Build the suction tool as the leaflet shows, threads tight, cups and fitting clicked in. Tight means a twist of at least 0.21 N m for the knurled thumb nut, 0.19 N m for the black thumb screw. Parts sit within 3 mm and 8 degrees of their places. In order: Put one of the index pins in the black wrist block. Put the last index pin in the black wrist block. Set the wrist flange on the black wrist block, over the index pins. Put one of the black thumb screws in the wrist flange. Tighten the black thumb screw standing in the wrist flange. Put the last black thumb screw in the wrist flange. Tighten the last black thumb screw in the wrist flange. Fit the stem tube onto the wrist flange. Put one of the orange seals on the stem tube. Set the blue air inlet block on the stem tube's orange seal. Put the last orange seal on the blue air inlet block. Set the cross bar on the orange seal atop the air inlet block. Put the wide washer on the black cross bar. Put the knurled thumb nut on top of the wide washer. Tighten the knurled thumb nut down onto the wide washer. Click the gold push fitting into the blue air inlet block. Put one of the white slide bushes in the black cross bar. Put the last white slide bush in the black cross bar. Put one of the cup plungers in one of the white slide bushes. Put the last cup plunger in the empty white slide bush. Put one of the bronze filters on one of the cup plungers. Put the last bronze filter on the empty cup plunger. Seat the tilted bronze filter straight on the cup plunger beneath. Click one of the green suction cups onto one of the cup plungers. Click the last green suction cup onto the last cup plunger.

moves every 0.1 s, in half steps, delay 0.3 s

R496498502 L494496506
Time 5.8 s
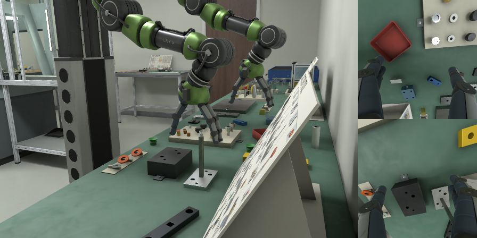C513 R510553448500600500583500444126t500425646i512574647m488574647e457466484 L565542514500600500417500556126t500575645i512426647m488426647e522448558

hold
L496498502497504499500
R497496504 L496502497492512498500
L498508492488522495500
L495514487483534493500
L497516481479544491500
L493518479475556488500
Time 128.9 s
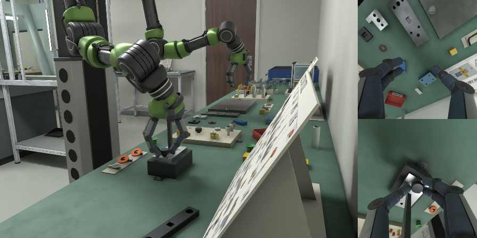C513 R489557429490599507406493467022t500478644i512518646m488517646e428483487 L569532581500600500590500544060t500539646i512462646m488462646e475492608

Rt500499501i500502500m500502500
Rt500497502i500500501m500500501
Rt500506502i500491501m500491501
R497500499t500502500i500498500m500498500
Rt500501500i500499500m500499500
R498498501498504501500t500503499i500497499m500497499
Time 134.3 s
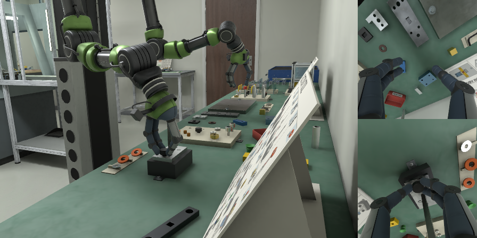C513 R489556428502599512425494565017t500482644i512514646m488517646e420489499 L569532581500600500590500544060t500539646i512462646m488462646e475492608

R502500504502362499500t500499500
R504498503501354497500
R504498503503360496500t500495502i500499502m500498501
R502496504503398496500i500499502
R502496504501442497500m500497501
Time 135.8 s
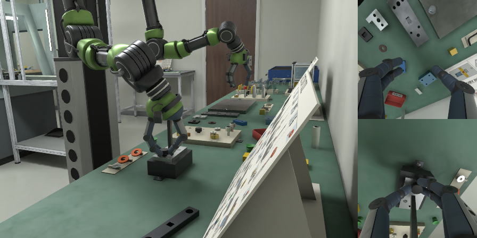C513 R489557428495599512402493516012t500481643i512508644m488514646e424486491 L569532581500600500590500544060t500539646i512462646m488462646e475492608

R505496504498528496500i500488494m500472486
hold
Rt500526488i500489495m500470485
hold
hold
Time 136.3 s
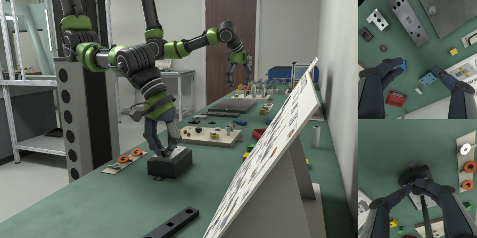C513 R488557428502599512424494565010t500483642i512503643m488516646e420489499 L568532580500600500590500544060t500539646i512462646m488462646e475492608

Rt500519491i500492496m500475489
R505496504500500500500t500507497i500497498m500491497
R505496504500498500500t500499500i500501500m500501500
Rt500498500i500502500m500501500
Rt500497500i500503500m500502500
R506498506499498498500t500496500i500504500m500503500
R504498507t500492501i500518501m500507499
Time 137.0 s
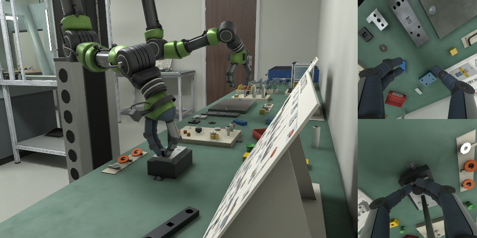C513 R489557428502599512425494565013t500482643i512505644m488519647e420489499 L569532581500600500590500544060t500539646i512462646m488462646e475492608

R503496510500490500500t500494502i500522502m500507499
R501496511501456502500t500497502i500524502m500504499
R501498506501416502500t500501502i500509502m500498500
R501498502500382500500t500500501i500500501m500498500
R501500502501364497500t500510497i500487498m500490498
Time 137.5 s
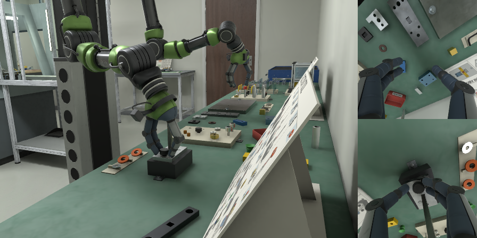C513 R489556428502599512422494563032t500474644i512522645m488526646e420489499 L569532581500600500590500545060t500539646i512462646m488462646e475492608

R503498501501356497500t500501500i500496500m500498500
R503498501503360496500t500504501i500494501m500496501
R501496502503398496500t500497501i500491501m500492501
Rt500499500i500492500m500493500
R500496504502476499500t500511497i500493498m500492498
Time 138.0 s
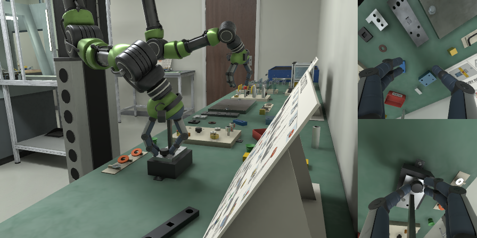C513 R489557429492599509401493488025t500478644i512522646m488520646e425485491 L569532581500600500590500545060t500539646i512462646m488462646e475492608

R499496503500500500500t500523491i500488494m500487494
R500496500500542500500t500532484i500480490m500479489
R496496497498586501500t500530484i500478489m500478488
R496494497498622501500i500478489m500477488
R495494498497640499500m500477489
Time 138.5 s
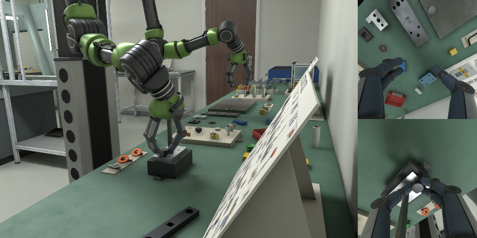C513 R490557429490599507410494456015t500483644i512515646m488514646e429482485 L569532581500600500590500544060t500539646i512462646m488462646e475492608

R495494498499648498500i500479490
R495494498498642496500
R496494500498606496500i500481491m500476488
Ri500485492m500474487
R500494504496528497500i500488494m500472486
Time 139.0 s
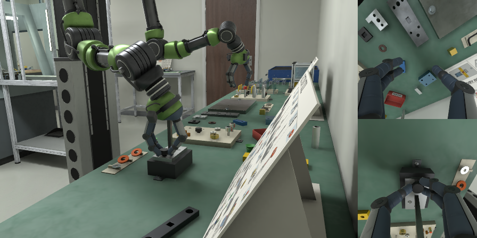C513 R489557428497599512406493534013t500483644i512511645m488515646e423487494 L569532581500600500590500545060t500539646i512462646m488462646e475492608

hold
hold
hold
R501494506500502500500t500522489i500492496m500478490
Rt500508497i500497498m500492497
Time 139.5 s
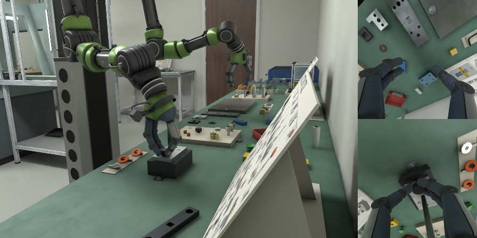C513 R489557428502599511424494565011t500484643i512508644m488516646e420489499 L569532581500600500590500544060t500539646i512462646m488462646e475492608

Rt500499500i500501500m500501500
R501494506500500500500t500498500i500502500m500502500
Rt500497500i500503500m500502500
Rt500497500i500504500m500503500
R502498504t500493501i500513502m500506500
R501498502500492500500t500491501i500515502
R501500502500456500500t500495501i500514502
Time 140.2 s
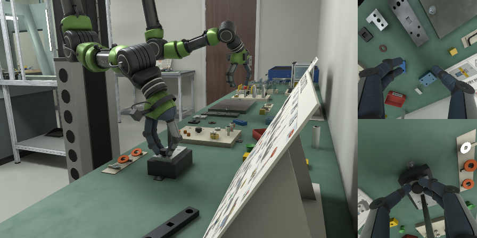C513 R489556428502599511424494565018t500480644i512511644m488519647e420489499 L569532581500600500590500544060t500539646i512462646m488462646e475492608

R501498502500416500500t500499501i500503501m500499500
R501498502500382500500t500506499i500494499m500495499
R501498502502364499500t500502500i500497500m500498500
R502496504501356497500t500507499i500496499m500495499
R502496504503360496500t500514496i500491498m500489497
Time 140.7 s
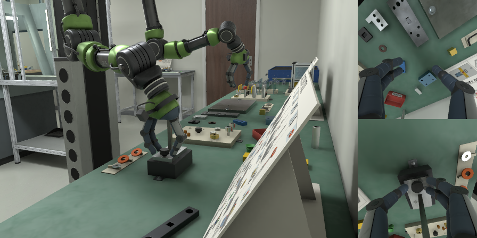C513 R489556429499599512414493550035t500473645i512526646m488524647e421488498 L569532581500600500590500545060t500539646i512462646m488462646e475492608

R502496504503396496500t500501501i500498501m500498501
Rt500496501i500492501m500497501
Ri500498501m500504501
R496498502500502500500i500495500m500502500
R497498499500542500500t500509498i500494498m500494498
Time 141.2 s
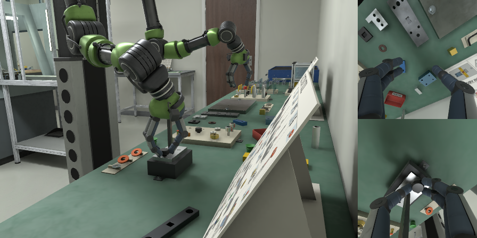C513 R490556429490599507409494460020t500480645i512518646m488517646e428483486 L569533581500600500590500545060t500539646i512462646m488462646e475492608

R497498499500586500500t500522491i500485493m500483494
R497498499500620500500t500531484i500477488m500475489
R497498499497638499500t500529484i500477488
R495496498497646499500t500529485i500478489m500479490
R494496501496642497500i500480491m500477490
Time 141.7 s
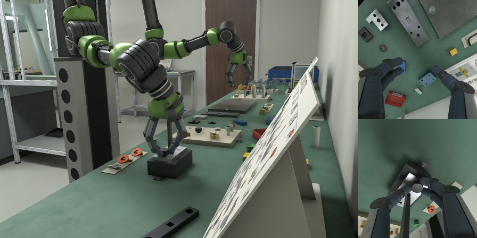C513 R489557429491599509403494478014t500481644i512513646m488513645e427483487 L569532581500600500590500544060t500539646i512462646m488462646e475492608

R496496502498606496500i500484492m500475488
Ri500488494m500473487
Ri500492495m500472486
Ri500500501m500469484
Rt500527486i500504504m500466483
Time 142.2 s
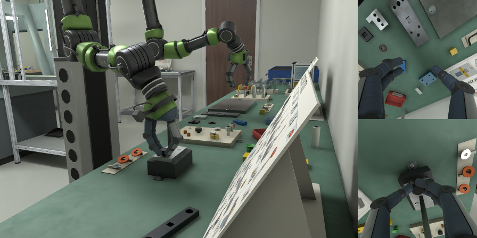C513 R489557427501599512420493560008t500484643i512502642m488517646e420488498 L569532580500600500590500544060t500539646i512462646m488462646e475492608

hold
Rt500520490i500503502m500473488
Rt500507497i500499499m500490497
Rt500499500i500499498m500501500
Rt500498500i500501499m500501500
Rt500497500i500503499m500502500
Rt500496500i500505500m500503500
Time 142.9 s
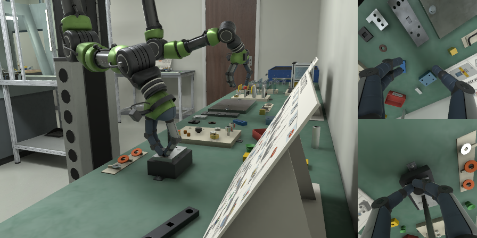C513 R489556427502599512425494565007t500485643i512498641m488519647e420489499 L569532580500600500590500544060t500539646i512462646m488462646e475492608

Rt500490501i500523504m500507499
R502496508t500491502i500530507m500505500
Rt500495502i500535508m500503500
Ri500526504
R499498503498496501500i500505502
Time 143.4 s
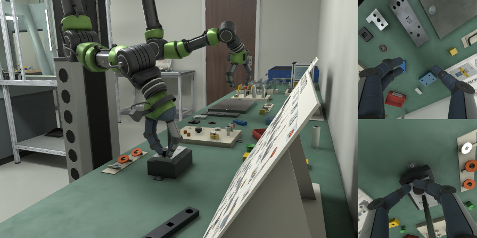C513 R489556427502599511425494566021t500477644i512506640m488524647e420489499 L569532581500600500590500544060t500539646i512462646m488462646e475492608

R498500501500474500500i500495500
R498500501500448500500i500491500
R500500500500428500500
R501500502500418500500
R502498504502414499500
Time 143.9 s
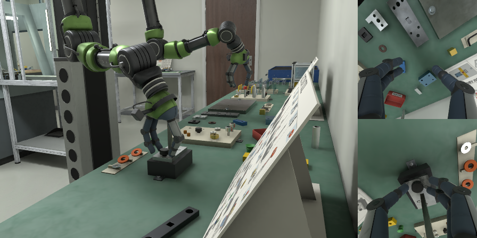C513 R489556429501599512421494561037t500474645i512530647m488526647e420489499 L569532581500600500590500545060t500539646i512462646m488462646e475492608

R502496504502412499500
R502496504502412499500
R501496502501416497500
R501490502501438497500
R501482502
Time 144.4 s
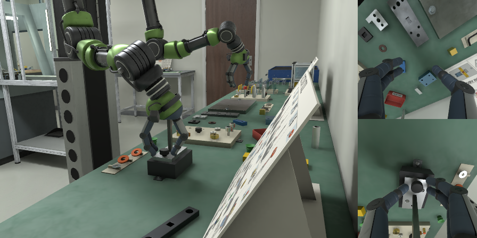C513 R489556429494599511401493509035t500474645i512526647m488526647e423486493 L569532581500600500590500544060t500539646i512462646m488462646e475492608

R501470502
R501464502
R498470501
R498482501
hold
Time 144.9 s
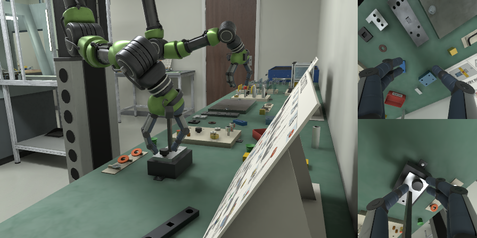C513 R490554428492599509403495477035t500474645i512526647m488526647e426484488 L569532581500600500590500544060t500539646i512462646m488462646e475492608

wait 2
R499498503
R499496503
Re502506499 Le504508498
Re502514499 Le505514497
Re502522499 L498498501e507520496
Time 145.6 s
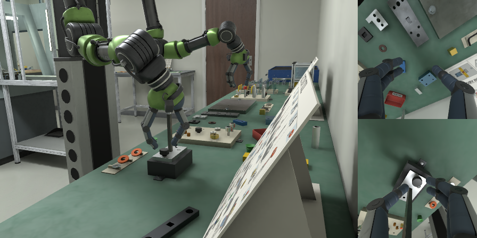C513 R490551428492599509403494477035t500474645i512526647m488526647e426484488 L569532581500600500590500544060t500539646i512462646m488462646e475492608

Re502526499 Le507526496
Re502532499 L498496501e509530495
Re502538499 Le511536494
Re502542499 Le513542495
R498496501e504548498 Le517546493
